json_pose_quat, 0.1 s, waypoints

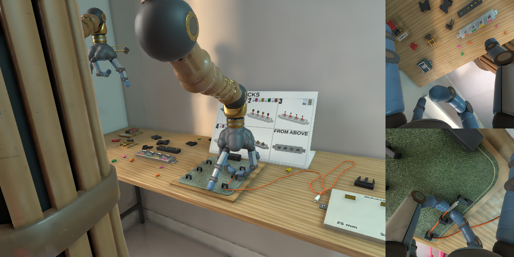R 454 -270 15, 0 0 -100, -39 -92 0, 11, tips 0 -15 162, 146 0 157, 0 16 163, -146 0 157. L 578 341 344, 0 0 -100, 0 -100 0, 195, tips 0 110 179, 144 0 159, 0 -110 179, 26 0 114. Base. Camera -325 -431 419, 89 36 -27, 36 -93 -8
{"right": {"position": [0.454, -0.270, 0.015], "rotation": [0.001, -0.980, 0.197, 0.002], "gripper": 0.011, "thumb": [0.000, -0.015, 0.162], "index": [0.146, 0.000, 0.157], "middle": [0.000, 0.016, 0.163], "ring": [-0.146, 0.000, 0.157]}, "left": {"position": [0.578, 0.341, 0.344], "rotation": [0.000, 1.000, 0.000, -0.001], "gripper": 0.195, "thumb": [0.000, 0.110, 0.179], "index": [0.144, 0.000, 0.159], "middle": [0.000, -0.110, 0.179], "ring": [0.026, 0.000, 0.114]}, "base": [0.000, 0.000, 0.000]}

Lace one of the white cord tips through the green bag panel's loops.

{"right": {"position": [0.449, -0.267, 0.015], "index": [0.145, 0.000, 0.157]}, "left": {"rotation": [0.001, 1.000, 0.000, -0.001], "index": [0.146, 0.000, 0.158], "ring": [0.026, 0.000, 0.115]}}
